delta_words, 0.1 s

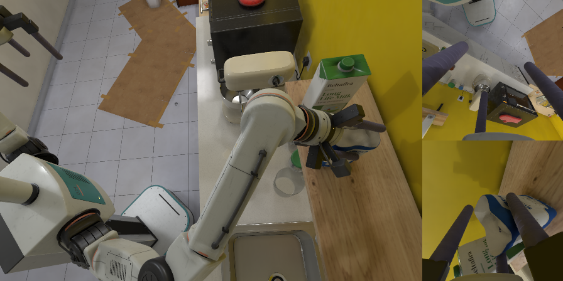R 259 471 191, 85 53 4, -23 43 -87, 72. L -550 410 435, 0 100 0, -74 0 68, 116. Camera 2013, -12 91 39, 99 13 0

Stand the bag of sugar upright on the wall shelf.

R left 1 down 1 close 6 L left 1 tipaway 0
